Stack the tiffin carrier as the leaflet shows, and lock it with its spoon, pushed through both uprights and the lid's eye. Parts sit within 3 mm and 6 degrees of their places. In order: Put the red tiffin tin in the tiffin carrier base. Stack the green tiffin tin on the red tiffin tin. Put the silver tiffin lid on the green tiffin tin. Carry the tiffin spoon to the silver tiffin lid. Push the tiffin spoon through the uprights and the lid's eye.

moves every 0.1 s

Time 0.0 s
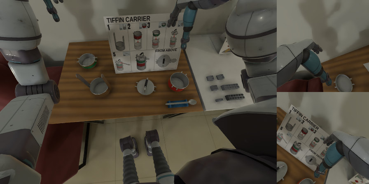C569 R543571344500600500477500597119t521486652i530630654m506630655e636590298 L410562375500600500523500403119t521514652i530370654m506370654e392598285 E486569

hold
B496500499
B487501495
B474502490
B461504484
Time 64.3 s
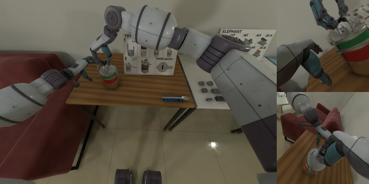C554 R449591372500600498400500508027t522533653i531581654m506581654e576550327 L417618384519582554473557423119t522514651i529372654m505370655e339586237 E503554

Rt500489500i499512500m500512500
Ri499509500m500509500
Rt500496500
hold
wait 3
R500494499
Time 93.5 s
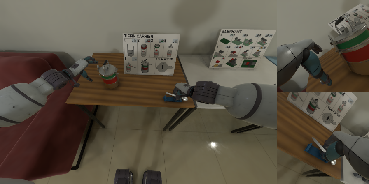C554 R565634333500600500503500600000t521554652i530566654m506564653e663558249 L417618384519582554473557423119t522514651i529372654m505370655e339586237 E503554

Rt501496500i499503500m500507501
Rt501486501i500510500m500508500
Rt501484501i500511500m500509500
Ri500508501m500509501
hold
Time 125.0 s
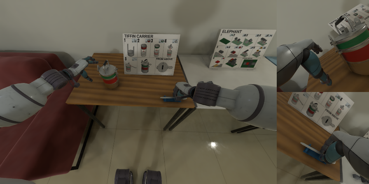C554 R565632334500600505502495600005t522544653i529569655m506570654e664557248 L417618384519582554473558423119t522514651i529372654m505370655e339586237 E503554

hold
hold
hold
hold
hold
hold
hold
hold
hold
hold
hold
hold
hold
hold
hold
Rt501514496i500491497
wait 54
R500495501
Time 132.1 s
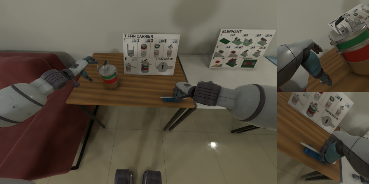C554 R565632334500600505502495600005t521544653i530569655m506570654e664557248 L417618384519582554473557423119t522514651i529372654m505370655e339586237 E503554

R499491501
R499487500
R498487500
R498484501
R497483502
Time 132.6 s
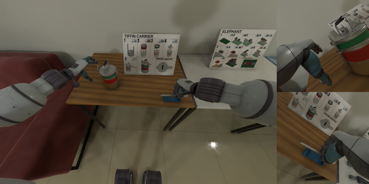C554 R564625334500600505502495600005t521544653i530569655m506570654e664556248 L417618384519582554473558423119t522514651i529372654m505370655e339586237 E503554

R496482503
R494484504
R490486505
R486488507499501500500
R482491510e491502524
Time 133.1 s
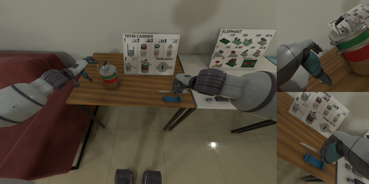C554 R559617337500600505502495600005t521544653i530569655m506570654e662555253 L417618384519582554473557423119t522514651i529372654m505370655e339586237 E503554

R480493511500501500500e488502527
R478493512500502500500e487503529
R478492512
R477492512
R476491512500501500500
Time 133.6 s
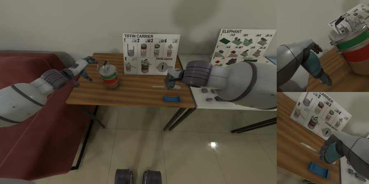C554 R548614343500600505504495600005t521544653i530569655m506570654e655557268 L417618384519582554473557423119t522514651i529372654m505370655e339586237 E503554

R475491512500502500500
R476491511500502499500
R476492512500502499500e480501529
R476492512e479499528
R475492513500501500500e479499527
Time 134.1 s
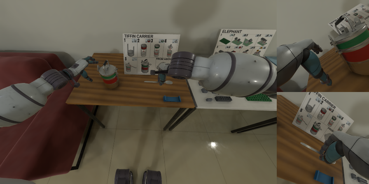C554 R536609350501600504508496600005t521544653i530569655m506570654e645558283 L417618384519582554473557423119t522514651i529372654m505370655e339586237 E503554

R476492513500502500500
R476490513
R477490512500502500500
R477491512
R476492512500501500500e477497522
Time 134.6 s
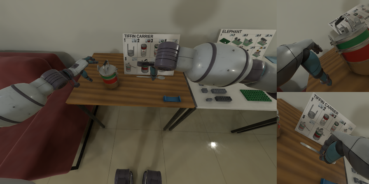C554 R524605356501600504510496599005t521544653i530569655m506570654e634559295 L417618384519582554473557423119t522514651i529372654m505370655e339586237 E503554

R477492512500501500500t500514496
R478492512500502500500
R478492511
R479492511
R479492510501501500500
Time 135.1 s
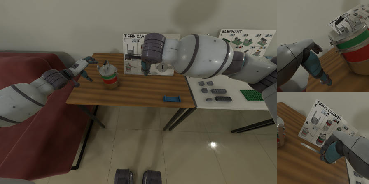C554 R514601362501600503512496599005t521544654i530569655m506571655e622558305 L417618384519582554473557423119t522514651i529372654m505370655e339586237 E503554

R480493509e479495515
R480495507500501500500e480495514
R480496506e480497513
R480498504e479500512
R481499503e482501510
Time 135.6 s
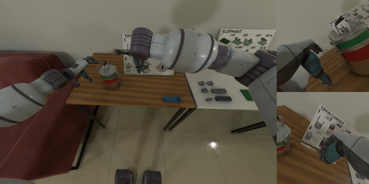C554 R502599365501600503514496599005t521544654i530569655m506571655e612556312 L417618384519582554473557423119t522514651i529372654m505370655e339586237 E503554

R484501502e484501508
R485501502e484499508
R487501501e488500506
R488500501
hold
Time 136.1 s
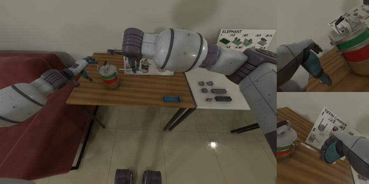C554 R495599366501600504514496599005t521544654i530569655m506571655e605557316 L417618384519582554473557423119t522514651i529372654m505370655e339586237 E503554

R497500500
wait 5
Rt502514496
hold
hold
R500500500500501500500
R499500500501501499500
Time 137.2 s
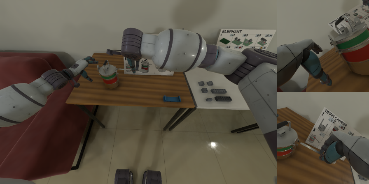C554 R495599366501600504514496599005t521544654i530569655m506571655e604557316 L417618384519582554473557423119t522514651i529372654m505370655e339586237 E503554

R497500500501501499500
R497500500502501500500
R497500499502502500500
R497501499
R495500500501501500500
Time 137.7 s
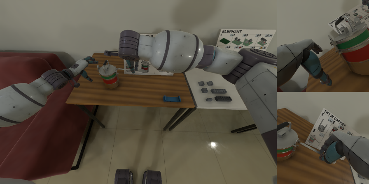C554 R493599366502600506517494598005t521544654i530569655m506571655e602557317 L417618384519582554473557423119t522514651i529372654m505370655e339586237 E503554

R495500501
R495499501
R495500500
hold
R499500500
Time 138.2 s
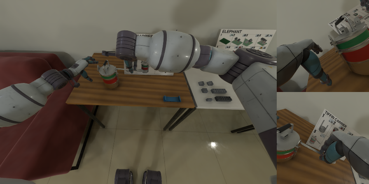C554 R491599366502600507517493598005t521544654i530569655m506571655e600558318 L417618384519582554473557423119t522514651i529372654m505370655e339586237 E503554

hold
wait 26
R499500500
R498500500
R497501500
R496501501
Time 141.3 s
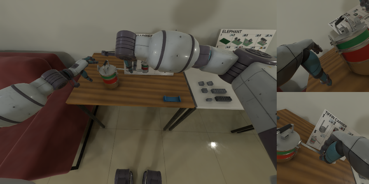C554 R490599367502600507517493598005t521544654i530569655m506571655e599558318 L417618384519582554473557423119t522514651i529372654m505370655e339586237 E503554

R496501501500499500500
R496500501
R497500500
R497500500
R497500500
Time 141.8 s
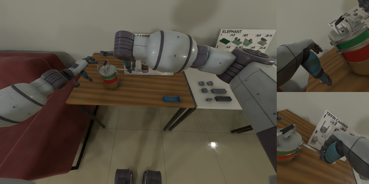C554 R489599367502600507516493598005t521544654i530569655m506571655e598558319 L417618384519582554473557423119t522514651i529372654m505370655e339586237 E503554

R497500501
R496500501
R494500501
R493500500
R493499500e494497503
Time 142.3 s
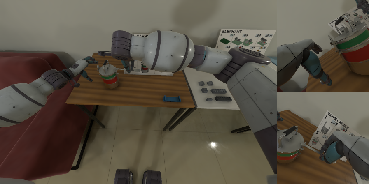C554 R486600367501600507516493598005t521544654i530569655m506571655e595559320 L417618384519582554473557423119t522514651i529372654m505370655e339586237 E503554

R492499501e492495504
R492499501
R492501501
R492500501t503514496i500491497
R492500501
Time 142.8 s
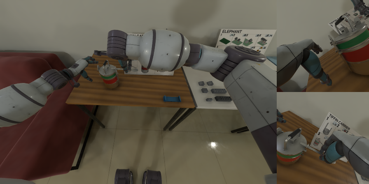C554 R482599368502600507516493598005t521544654i530569655m506571655e591557322 L417618384519582554473557423119t522514651i529372654m505370655e339586237 E503554

R493500500
R494500500
R495500501
hold
hold
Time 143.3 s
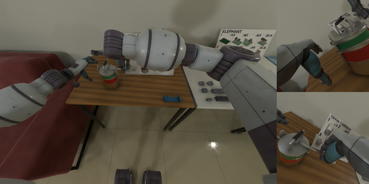C554 R479599368502600507516493598005t522545654i531570655m506571655e588558322 L417618384519582554473557423119t522514651i529372654m505370655e339586237 E503554

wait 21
Rt501514496
hold
hold
hold
R498500500
R496500500
R495500500
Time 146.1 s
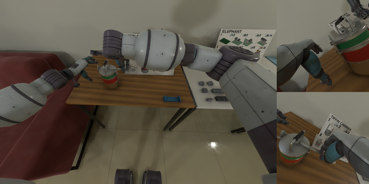C554 R478599368501600507516493598005t522545654i531570655m506571655e588558323 L417618384519582554473557423119t522514651i529372654m505370655e339586237 E503554

R496499500
R495499501
R494499501
R493500500
R493501500
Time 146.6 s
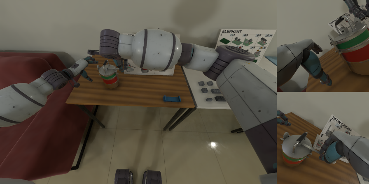C554 R476599368502600507516493598005t522545654i531570655m506571655e585558323 L417618384519582554473557423119t522514651i529372654m505370655e339586237 E503554

R494501500
R494500501
R494499501
R493499501
R494500501e494496502
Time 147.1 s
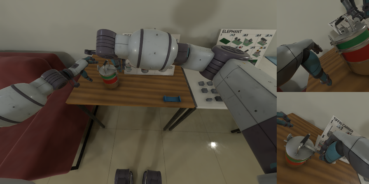C554 R472599369501600507516493598005t522545654i531570655m506571655e582558324 L417618384519582554473557423119t522514651i529372654m505370655e339586237 E503554

R494500501
R495500501
R495500501
R496500501
R497500500
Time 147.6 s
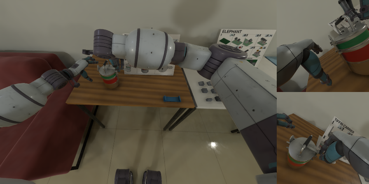C554 R470599369502600507516493598005t522545654i531570655m506571655e579558325 L417618384519582554473557423119t522514651i529372654m505370655e339586237 E503554

hold
hold
R500500500
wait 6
Rt501510497i499494498m500497498
Rt500503499i500498499m500499499
Rt500499500i500501500m500501500
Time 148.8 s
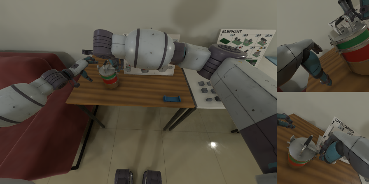C554 R470599369501600507516493598007t522544654i531570655m506571654e579558325 L417618384519582554473557423119t522514651i529372654m505370655e339586237 E503554

hold
Rt500499500i500501500m500501500
Ri500501500m500501500
Rt500497500i500503500m500503500
Rt500494499i500507499m500506500
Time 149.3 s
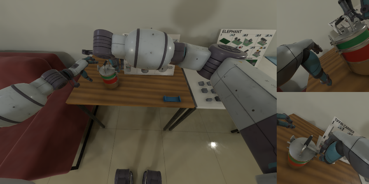C554 R470599369501600507516493598012t521541654i531573655m506574655e579558325 L417618384519582554473557423119t522514651i529372654m505370655e339586237 E503554

Rt500492499i500509499m500509500
Rt500491500i499511500m500511500
Rt500490500i499511500m500511500
Rt500490500i500510500m500511500
Ri500507500m500507500
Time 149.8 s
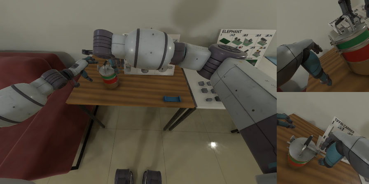C554 R470599369501600507516493598043t521527653i530589655m506590655e579558325 L417618384519582554473557423119t522514651i529372654m505370655e339586237 E503554

Rt500496500m500503500
hold
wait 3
R502500500
R504500499
R507501499499499500500
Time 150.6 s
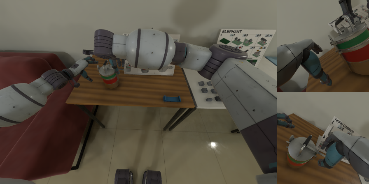C554 R471599369501600507516493598047t521524653i530591655m506592655e580558325 L417618384519582554473558423119t522514651i529372654m505370655e339586237 E503554

R508501499
R509501499499499501500
R510501498
R511501499499500501500
R511500499499499501500
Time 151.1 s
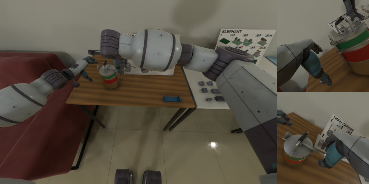C554 R476600368500600505515495599047t521524653i530592655m506592655e585559323 L417618384519582554473558423119t522514651i529372654m505370655e339586237 E503554

R511500499
R511500499499499501500e512496497
R510500499e511497497
R510500500
R507502499499500500500
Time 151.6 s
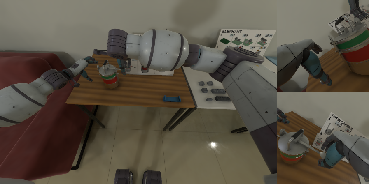C554 R481600368499600504514496599047t521524653i530592655m506592655e591559321 L417618384519582554473558423119t522514651i529372654m505370655e339586237 E503554

R505501499
hold
R501500500
hold
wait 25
R503500499t500503500i500498500m500498500
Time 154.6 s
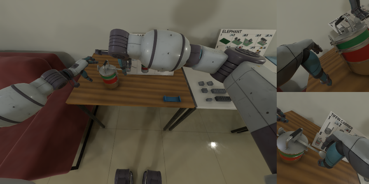C554 R482600368499600504514497599047t521524653i530591655m506592655e593559321 L417618384519582554473557423119t522514651i529372654m505370655e339586237 E503554

R505501499t500506500i500494500m500495500
Rt500506500m500495500
R501501500t500505500i500494500m500495500
Rt500504500i500494500m500495500
Rt500504500i500494500m500495500
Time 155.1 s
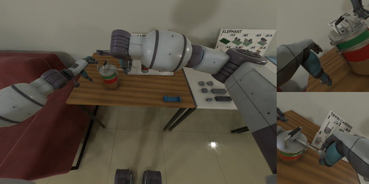C554 R483601367499600504514497599031t521532653i530582655m506584655e594559320 L417618384519582554473557423119t522514651i529372654m505370655e339586237 E503554

Rt500504500i500494500m500495500
Rt500499500i500499500m500495500
Rt500499500m500495500
Rm500495500
Rm500495500
